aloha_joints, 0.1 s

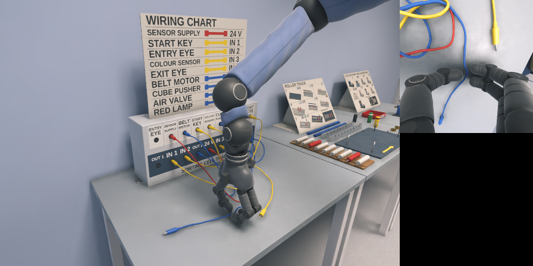R joints 78 38 -118 111 -60 -22 -8, 572 -185 15, 0 -1 -100, -98 20 0, 14, tips 0 -19 158, 15 18 160, -15 17 160. Torso joints 847. Base. Camera 294 329 493, 58 -74 -36, -79 -61 -1
[1.354, 0.655, -2.063, 1.946, -1.043, -0.388, -0.132, 0.09, 0.000, -0.019, 0.158, 0.015, 0.018, 0.160, -0.015, 0.017, 0.160, 0.847, 0.000, 0.000, 0.000]

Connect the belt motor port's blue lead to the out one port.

[1.387, 0.637, -2.051, 1.960, -1.074, -0.359, -0.071, 0.19, 0.000, -0.028, 0.158, 0.015, 0.026, 0.160, -0.015, 0.026, 0.160, 0.848, 0.000, 0.000, 0.000]
